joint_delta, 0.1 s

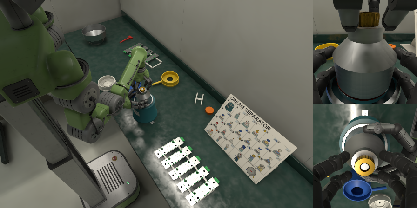R joints -33 -11 76 44 127 139 -22, 448 41 1034, 0 0 -100, -100 -3 0, 44, tips 18 -30 147, 18 30 146, -18 30 147, -18 -30 147. L joints -48 -31 12 92 66 47 7, 443 40 960, 99 -13 -10, -13 -99 0, 87, tips 19 51 147, 18 -52 146, -18 -52 146, -18 51 147. Torso joints 840. Base. Camera 58 -735 1919, 34 54 -77, 83 -55 -2

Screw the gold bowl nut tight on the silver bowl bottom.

R500500500500500500500501t500500500i500500500m500501500r500500500 L500500501500500500499485t500487500i500522499m500521499r500480499 B500500500
